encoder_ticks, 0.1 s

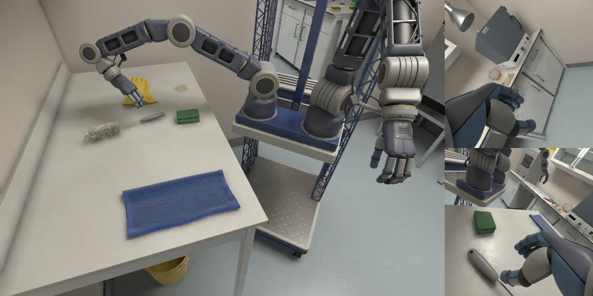R joints 63 54 11 55 11 107 -122, 499 -545 117, -29 8 -95, 27 96 0, 44, tips 12 11 105, 17 67 106, 4 67 106, -10 68 102. L joints -26 -6 -45 127 -14 15 11, 600 280 220, 10 3 -99, -93 -34 -11, 35, tips 13 -15 104, 18 -63 105, 3 -63 106, -10 -64 102. Torso joints 535. Camera 1091 129 616, -67 -33 -67, -46 89 1
2762,2661,2176,2674,2173,3263,662,44,12,11,105,17,67,106,4,67,106,-10,68,102,1758,1978,1536,3492,1888,2215,2175,35,13,-15,104,18,-63,105,3,-63,106,-10,-64,102,535

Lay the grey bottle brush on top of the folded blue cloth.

2772,2668,2175,2724,2162,3210,634,43,12,12,105,17,67,106,4,67,106,-10,67,102,1758,1978,1536,3492,1888,2215,2176,35,13,-15,104,17,-64,105,3,-64,105,-10,-63,102,535
